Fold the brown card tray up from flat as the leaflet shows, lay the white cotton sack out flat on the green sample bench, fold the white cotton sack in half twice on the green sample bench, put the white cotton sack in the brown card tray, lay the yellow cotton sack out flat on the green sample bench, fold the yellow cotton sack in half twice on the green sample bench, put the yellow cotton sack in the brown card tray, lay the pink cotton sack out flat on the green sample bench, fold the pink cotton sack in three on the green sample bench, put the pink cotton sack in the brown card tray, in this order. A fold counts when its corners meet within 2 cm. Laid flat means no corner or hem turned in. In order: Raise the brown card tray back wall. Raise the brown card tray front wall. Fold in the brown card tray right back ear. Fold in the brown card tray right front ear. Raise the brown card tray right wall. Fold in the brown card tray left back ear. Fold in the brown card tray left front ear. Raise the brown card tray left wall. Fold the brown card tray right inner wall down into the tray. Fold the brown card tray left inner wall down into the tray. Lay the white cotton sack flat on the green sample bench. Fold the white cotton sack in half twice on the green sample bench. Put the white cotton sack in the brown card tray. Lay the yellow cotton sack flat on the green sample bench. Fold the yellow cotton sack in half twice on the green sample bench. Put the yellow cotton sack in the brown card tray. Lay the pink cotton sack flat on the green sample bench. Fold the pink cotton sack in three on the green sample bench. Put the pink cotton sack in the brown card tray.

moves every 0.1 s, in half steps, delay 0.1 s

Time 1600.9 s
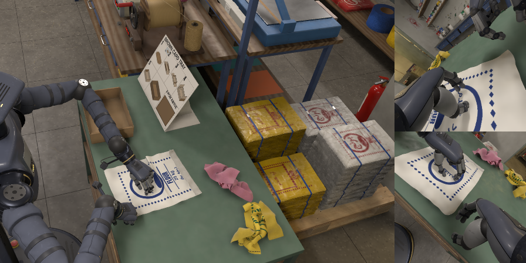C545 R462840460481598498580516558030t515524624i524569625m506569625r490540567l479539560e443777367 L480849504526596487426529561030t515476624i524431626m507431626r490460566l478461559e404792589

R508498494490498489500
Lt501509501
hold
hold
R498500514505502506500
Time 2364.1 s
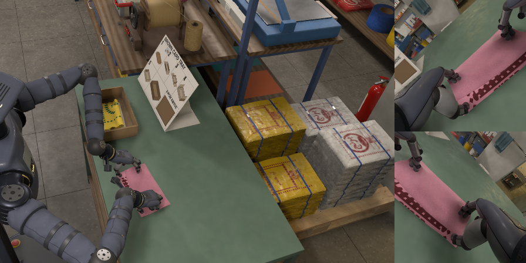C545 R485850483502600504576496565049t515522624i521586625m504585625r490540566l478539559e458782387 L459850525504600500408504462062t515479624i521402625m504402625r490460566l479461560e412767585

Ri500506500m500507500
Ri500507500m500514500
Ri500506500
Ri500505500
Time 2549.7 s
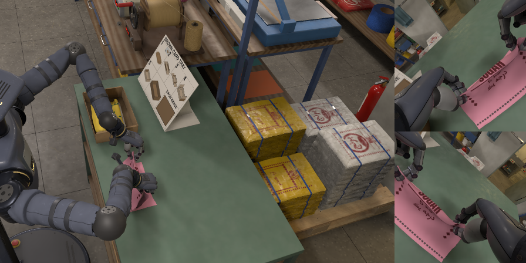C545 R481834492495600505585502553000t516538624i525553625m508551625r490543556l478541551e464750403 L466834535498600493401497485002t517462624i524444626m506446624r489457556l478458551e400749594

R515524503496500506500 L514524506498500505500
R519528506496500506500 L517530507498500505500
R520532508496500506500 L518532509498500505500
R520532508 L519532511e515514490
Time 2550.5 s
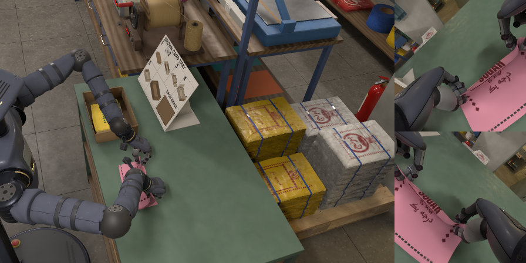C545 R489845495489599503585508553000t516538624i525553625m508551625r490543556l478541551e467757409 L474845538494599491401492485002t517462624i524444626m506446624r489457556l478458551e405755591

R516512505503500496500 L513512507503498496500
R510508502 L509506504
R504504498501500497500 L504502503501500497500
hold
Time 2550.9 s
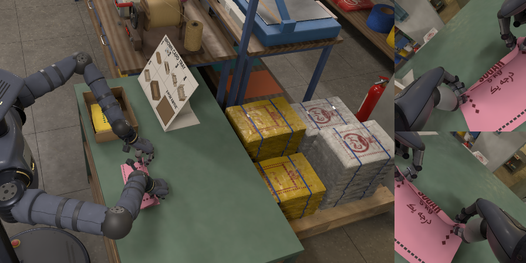C545 R492847496491600504585505553000t516538624i525553625m508551625r490543556l478541551e467761410 L477847539496600492401494484002t517462624i524444626m506446624r489457556l478458551e406757591

L501502502
hold
hold
Li497513495
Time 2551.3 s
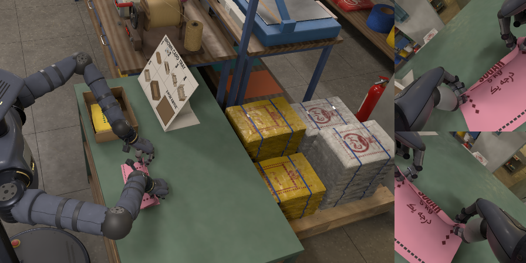C545 R492847496492600504585505553000t516538624i525553625m508551625r490543556l478541551e467761410 L477847539496600492401495484002t517462624i524444626m506446625r489457556l478458551e406758591

Rt500511496i498499499m498501499r500500502l500500501 Lt500489496i499503499m500498499r500500502l501501501
Rt499484502i500522503m501524503r500499504l501499505 Lt498517502i500480502m501477503r501502506l501502505
Rt499462501i500537501m500536502r500498508 Lt498538501i501465501m500466502r501502505
Rt499458500i501538499m499538500r500499505l501498506 Lt499542500i500463499m500466500r500502507
Ri499524497m498524497 Li499477497m500478498l500500502
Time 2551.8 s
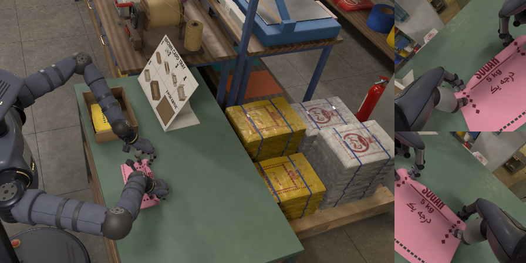C545 R492848496492600504585505553034t516524626i525573628m508572628r490541560l479540555e467761410 L477848540496600492401495484035t515476626i525426628m506425627r490459561l479460555e406758591

Ri499510498r500500502 Lr500500504
Rm500504499l500500502 Ll500500502
Rr500500502 Lt500501500
Rr500500502
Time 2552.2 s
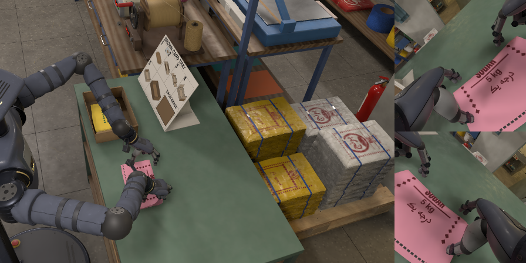C545 R492848496492600504585505553085t515497624i524597625m506596625r490541564l479539559e467761410 L477848539496600492401495484085t515503624i524403625m506403625r490460566l478460557e406758591

Rr500499501 Ll500500501
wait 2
R501498502 L500498500l501501501
hold
R503496501 L503496501
R503496501 L504496503
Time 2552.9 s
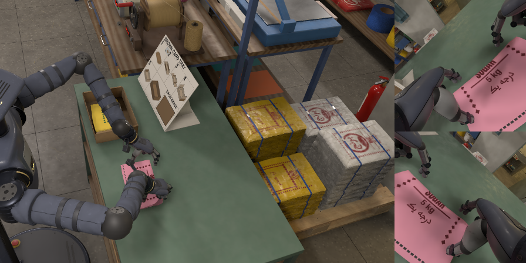C545 R492847496492600504585505553085t515497624i524597625m506597625r490540566l479539560e467761410 L477847539496600492401495484085t515503624i524403625m506403625r490460566l479461560e406758591

R504496500 L504496503
R504496500 L503496501
R503496501 L503496501
hold
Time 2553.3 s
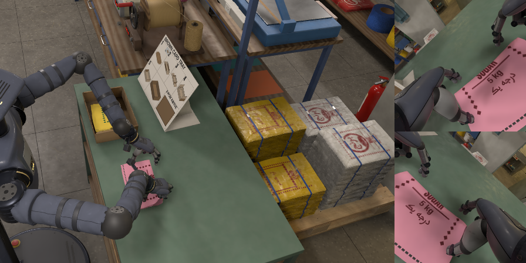C545 R493847496492600504585505553085t515497624i524597625m506597625r490540566l479539560e467760410 L478847540496600492401495484085t515503624i524403625m506403625r490460566l479461560e406757591

R501498502
hold
hold
hold
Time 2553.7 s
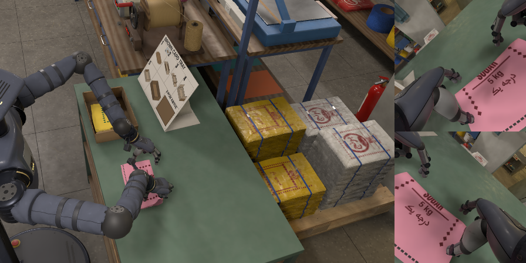C545 R493846497492600504585505553085t515497624i524597625m506597625r490540566l479539560e467760410 L478846540496600492401495484085t515503624i524403625m506403625r490460566l479461560e406757591

R502480499500498500500 L501480502500502500500
R505462497501494497500 L503460505499504498500
R515460490505482493500 L499458512500514491500
R522468482508470489500 L494468519502526486500e464482527
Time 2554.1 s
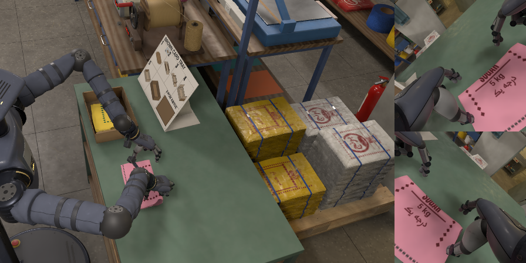C545 R494841496493600504583503556085t515496624i524597625m506597625r490540566l479539560e467758409 L478841541497600492401496487085t515503624i524403625m506403625r490460566l479461560e405755592

R528478475512460487500e484486455 L493480526503532483500e457498535
R530486471513456486500e484494455 L491486527502534481500e448520544
R528492475512462487500e487504462 L490492525501532484500e454520537
R521494480510468488500e491498478 L493494522501526484500
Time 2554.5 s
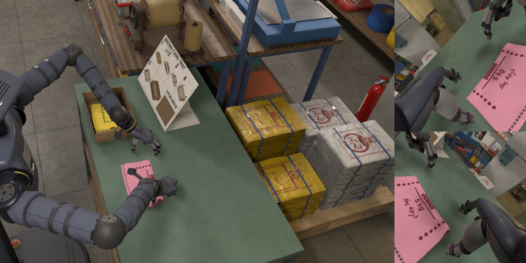C545 R501837491500599512563491577085t515496624i524597625m506597625r490540566l479539560e463755399 L477837546508599493401509511085t515503624i524403625m506403625r490460566l479461560e396755599

R520496481509472491500e493494486 L495496521500524487500
R519496484509474491500e494516479 L496498518499522489500
R517500489508476494500e493550468 L497498517499520489500
R517502489509476495500e491576464 L498502514497520490500
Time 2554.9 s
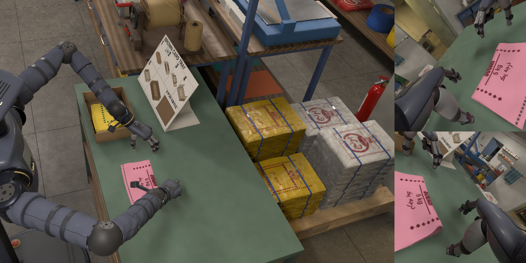C545 R505836488504598519545481588085t515496624i524597625m506597625r490540566l479539560e462756394 L476836550517598490406519528085t515503624i524403625m506403625r490460566l479461560e389755604

R516504487509476495500e488584468 L498504514497520490500e496494500
R520508487512470494500e487588480 L500508518494524488500
R523514488516464496500 L498514523491530487500
R527516486519458497500 L500518527490534485500e513494491
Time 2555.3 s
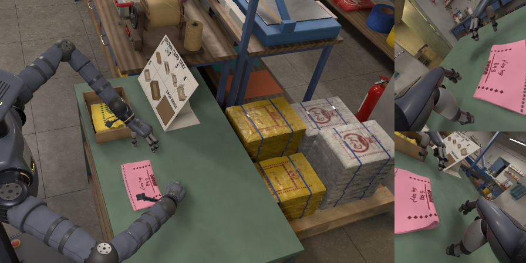C545 R509837486503596527525473593085t515496624i524597625m506597625r490540566l479539560e459774388 L476837554523596484414528543085t515503624i524403625m506403625r490460566l479461560e387754604

R529518487521456496500 L503522528491538482500e511524499
R532516488522456495500 L501524529489538483500e506540504
R531516491522456495500e516556579 L501520529489538483500e506554504
R527516491518460495500e517550590 L499518525490534485500e507558505
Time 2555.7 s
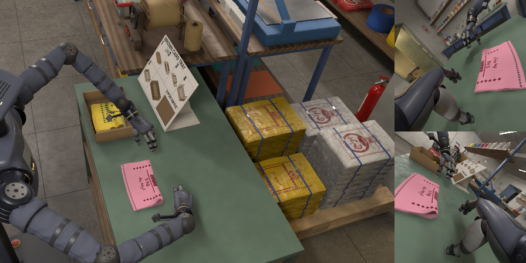C545 R515840483494591542494458591085t515496624i524597625m506597625r490540566l479539560e460789395 L477841559528591470434542562085t515503624i524403625m506403625r490460566l479461560e390757604

R521514492513470498500e516528588 L498516519492526488500e504550500
R511510495508480498500e512508568 L499510512494516492500e504534500
Le502514499
hold
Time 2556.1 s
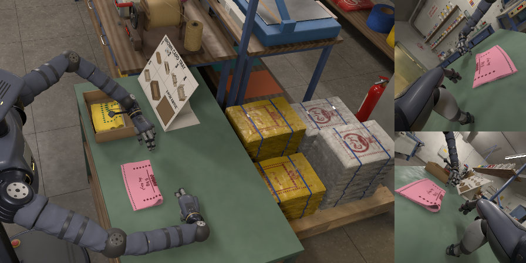C545 R519843482486586549476450583085t515496624i524597625m506597625r490540566l479539560e463796413 L477844563529587460449550570085t515503624i524403625m506403625r490460566l479461560e391767604

hold
hold
L500500500
hold
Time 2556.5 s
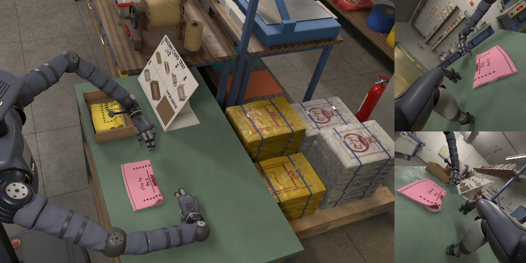C545 R518843482487587548476450583085t515496624i524597625m506597625r490540566l479539560e463796413 L477844562530587460449550570085t515503624i524403625m506403625r490460566l479461560e391767604

R501498502
hold
hold
hold
R493496499496510502500t500511500i500491500m500491500 L497498499504496503500t500492500i500510500m500508500
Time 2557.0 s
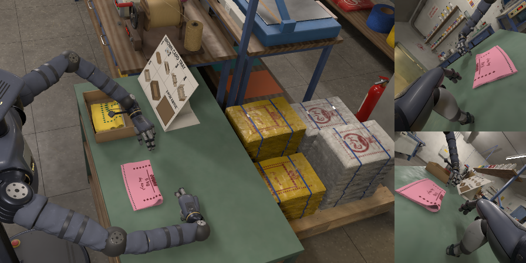C545 R519843482487587548476450583085t515496624i524597625m506597625r490540566l479539560e463796414 L477844562530587460449550570085t515503624i524403625m506403625r490460566l479461560e391767604

R484490499492520502500t500514500i500488500m500488500 L496494497505490506500t500488500i500513500m500512500e484492508
R472484498489530501500t500514500i500488500m500488500 L493490495506482508500t500489500i500513500m500512500
R466480499486538503500t500513500i500488500m500488500 L490488494509478509500t500489500i500513500m500512500e471482515
R462478501486542503500t500512500i500488500m500488500 L489488492510476511500t500489500i500512500m500512500e472474512
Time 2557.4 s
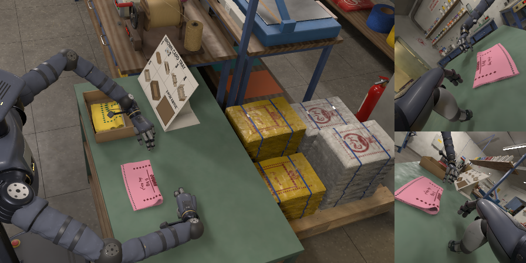C545 R516841482492589544488455588061t515509624i524585625m506586625r490540566l479539560e460796401 L476843562529589465442545567063t515493624i524415625m506414625r490460566l479461560e388765606

R462478504486544503500t500511500i500488500m500488500 L492488493511474512500t500490500i500512500m500512500e485470505
R462478504486544503500t500501500i500499500m500499500 L492490493511474512500t500491500i500505500m500505500e489462501
R466476504486542503500t501513498i499493499m500493498r500501498l500500498e493424459 L493488495510476511500t500492500i500504500m500505500
R469482505488538504500t500502500i500496500m500496500r500501500l500500499e500420478 L493490495509478509500t500496499i500503500m500504499r500500499
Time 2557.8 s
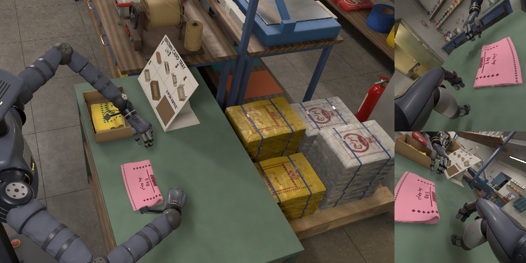C545 R508837483503594534519466592037t515521624i524573625m506573625r490540566l479539560e455786384 L474841561526594477426535558038t515481625i524429625m506428625r490460566l479461560e384759607

R473488505491534505500t499502500i500496500r500500501l500500501e506426495 L493492495507482510500t501482496i499512498m500512497r500500497l500500498
R475492504492528506500t500510498i500494499m500495499r499500500l501500500e504450500 L493494495505484509500t500494499i500502499m500503499r499500500l500500499
R476496506490528507500t500499500i501500500m500500501r500500501l500500501e503478501 L495494496505482509500t500502501i500497500m500498501r500500501l500500501
R471504510488534508500t500497501i500501500m500501500e502512504 L496492493505480511500l500500501e507482492
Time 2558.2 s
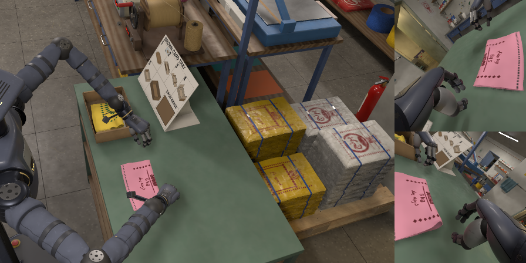C545 R502834483508596526542474587026t515527623i523568625m506568625r490540566l479539560e455771381 L472839560522596486416526548016t516467622i523437624m506436623r490460564l479461558e384752605

R469512514488540508500e505532509 L495492489505478513500i500497501e522458477
R470512515490544507500m500501500 L492494488503474519500e529448469
R470514515489546510500 L495492489502472517500t500501500e524460472
R468516516489548510500 L495492489502474517500e518470477
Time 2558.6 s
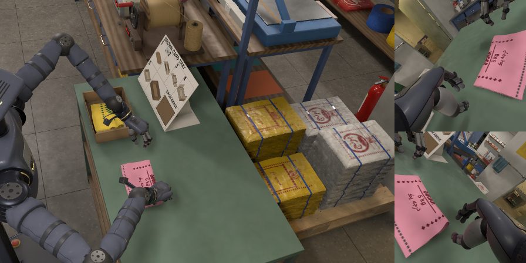C545 R496836485507599515566484573030t515524624i523569625m506569625r490541566l479539560e456775383 L471837559515599492407517533029t515475624i523431625m506431625r490460566l479461559e388744601

R466516517488546508500 L494492492504474516500e519472475
R466516517489544510500 L494492492504476516500e518476477
R469518514489538510500 L495492491503478514500e514484484
R479524508492526506500 L496494493503486510500e507494492
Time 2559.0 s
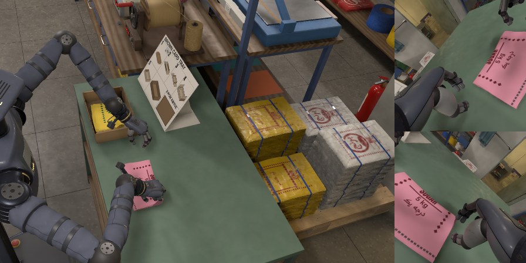C545 R489839488504600507586493551030t515524624i523569625m506569625r490541566l479539560e461780393 L470836557505600495402506517030t515475624i523431625m506431625r490460566l479461559e392738596

R491532505496512502500 L498498496500494504500e502502499
R498534501498504501500
R500534500 L500500500500500500500
R498528501
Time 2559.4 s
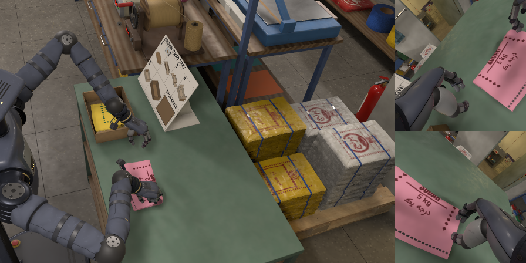C545 R486845490501600502593498536030t515524624i523569625m506569625r490541566l479539560e463783399 L469835556500600496400500508030t515475624i523431625m506431625r490460566l479461559e392737596

R498518501
R500510500
hold
hold
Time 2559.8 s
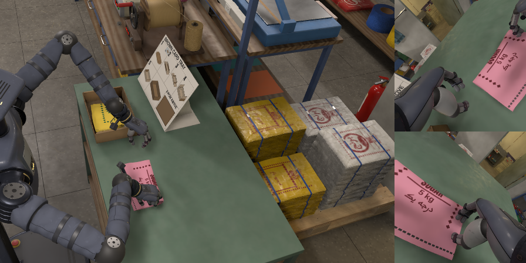C545 R486850490501600502593498536030t515524624i523569625m506569625r490541566l479539560e463786400 L469835556500600497400500508030t515475624i523431625m506431625r490460566l479461559e393737596

hold
hold
R500502500
R500504500
hold
R500504500t500501500
R500506500
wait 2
Ri498515500m498513500
Ri497518501m498514501
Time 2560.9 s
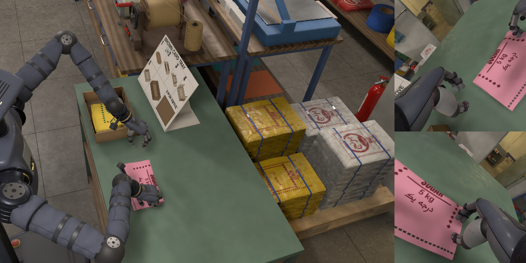C545 R486850490501600502593498536030t515524624i523569625m506569625r490541566l479539560e463786400 L469835556500600497400500508030t515475624i523431625m506431625r490460566l479461559e393737596

Ri498518501m498514501
Ri499511500m499513500
hold
hold
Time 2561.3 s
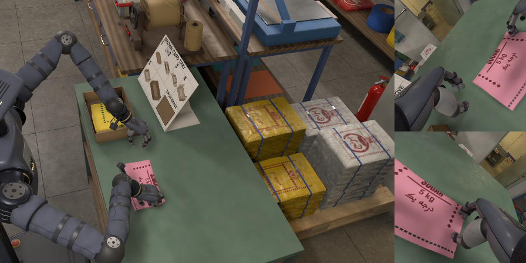C545 R486850490501600502593498536045t515526624i521588626m504584626r490541566l479539560e463786400 L469835556500600497400500508030t515475624i523431625m506431625r490460566l479461559e393737596

hold
hold
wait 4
R499506498499500503500
hold
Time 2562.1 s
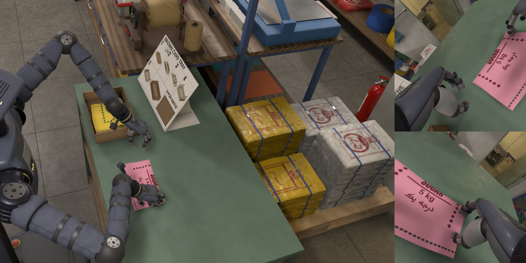C545 R485850490501600502593499536050t515526624i521591626m504590625r490541566l479539560e463786400 L469835556500600497400500508030t515475624i523431625m506431625r490460566l479461559e393737596

R502506499
hold
hold
Ri500505500m500508500
Ri500502501m500515500
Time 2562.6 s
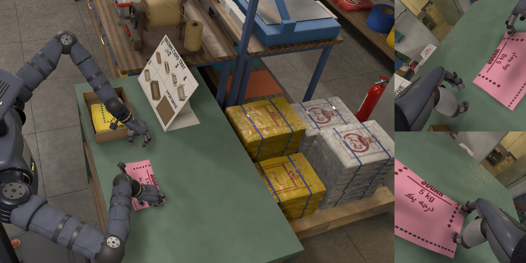C545 R486850490500600502593499536050t515526624i521591626m504590625r490541566l479539560e463786400 L469835556500600497400500508030t515475624i523431625m506431625r490460566l479461559e393737596

hold
Ri500502500m500510500
Ri500504500
Ri500505500
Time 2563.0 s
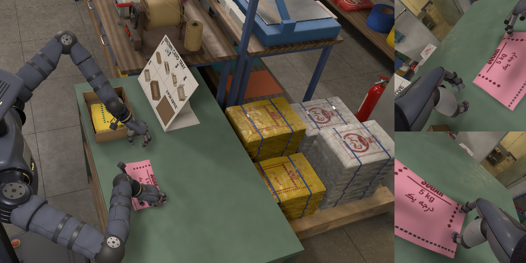C545 R486850490500600502593499536059t515526624i521594626m504605625r490541566l479539560e463786400 L469835556500600497400500508030t515475624i523431625m506431625r490460566l479461559e393737596

Ri500505500
Ri500507498
Ri500507498
hold
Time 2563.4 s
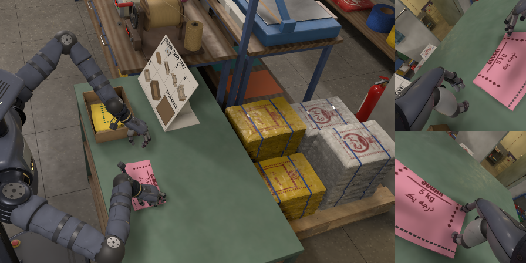C545 R486850490500600502593499536062t515526624i521600626m504606625r490541566l479539560e463786400 L469835556500600497400500508030t515475624i523431625m506431625r490460566l479461559e393737596

hold
R499504498
R499502498
R500500500
R500494500
R500478500
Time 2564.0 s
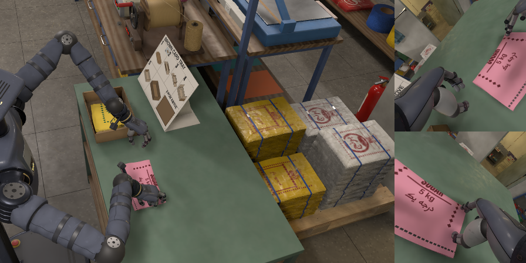C545 R486850490500600502593500536065t515526624i521606624m504606625r490541566l479539560e463786400 L469835556500600497400500508030t515475624i523431625m506431625r490460566l479461559e393737596

R500464500
R500464500
R500472500
R500506500
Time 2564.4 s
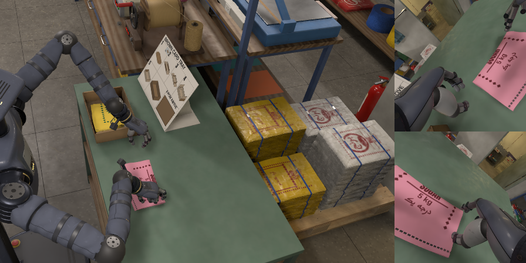C545 R486844490500600502593500536066t515525624i521606624m504606625r490541566l479539560e463783399 L469835556500600497400500508030t515475624i523431625m506431625r490460566l479461559e393737596

R500518500
hold
hold
hold
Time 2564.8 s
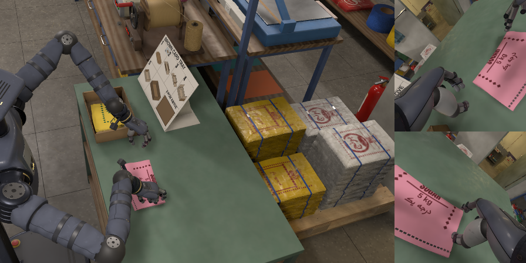C545 R486845490500600502593500536066t515525624i521606624m504606625r490541566l479539560e463784399 L469835556500600497400500508030t515475624i523431625m506431625r490460566l479461559e393737596

R498486501
R498474501
R500480500
hold
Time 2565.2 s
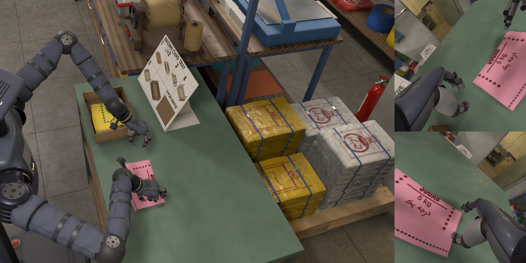C545 R485842490500600502593500536066t515525624i521606624m504606625r490541566l479539560e463783399 L469835556500600497400500508030t515475624i523431625m506431625r490460566l479461559e393737596

R500500500
hold
R500500500t500491500i503496501m502496500 L502500499t500504500i500496500m500496500
R507496501502496499500i503488501m502488500 L505500493500496500500t500508500i500492500m500492500
R515492503503490501500i502488501 L510500484498492501500e508520503
R526488507504484503500i501492499m501488500 L519502475497488499500t500505500e513532504
